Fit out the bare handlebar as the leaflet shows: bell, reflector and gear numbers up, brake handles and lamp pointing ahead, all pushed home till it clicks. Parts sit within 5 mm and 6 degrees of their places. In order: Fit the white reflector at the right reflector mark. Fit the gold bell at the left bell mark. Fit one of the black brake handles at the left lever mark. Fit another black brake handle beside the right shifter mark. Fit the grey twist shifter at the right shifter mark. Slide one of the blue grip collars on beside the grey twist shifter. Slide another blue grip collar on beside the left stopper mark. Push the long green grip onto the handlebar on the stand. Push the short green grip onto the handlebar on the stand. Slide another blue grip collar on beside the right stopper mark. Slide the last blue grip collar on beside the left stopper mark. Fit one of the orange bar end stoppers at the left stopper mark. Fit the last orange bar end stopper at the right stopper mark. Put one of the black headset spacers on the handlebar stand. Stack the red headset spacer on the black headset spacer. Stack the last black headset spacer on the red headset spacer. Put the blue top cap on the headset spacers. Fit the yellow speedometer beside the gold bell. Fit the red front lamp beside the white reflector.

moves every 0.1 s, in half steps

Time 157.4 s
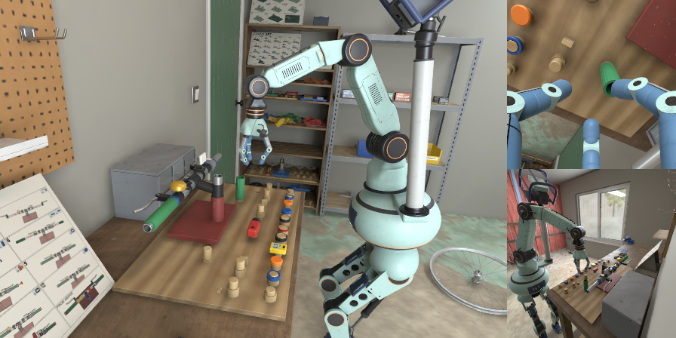C520 R499591522500600500402500519046t500470647i527515646m473515647e578496539

B500490500
B500492500
B500494500
B500496500
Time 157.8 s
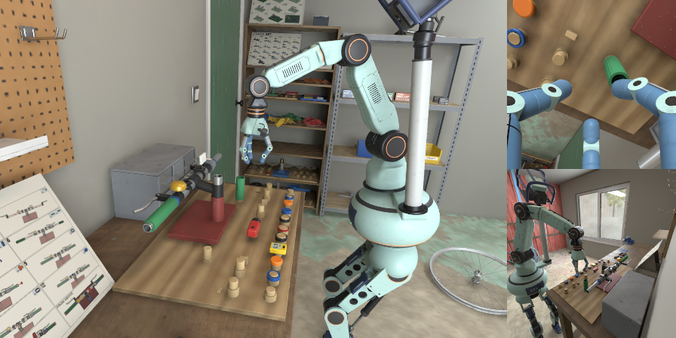C520 R500591525500600500402500519046t500470647i527515646m473515647e579496543

B500497500
hold
hold
hold
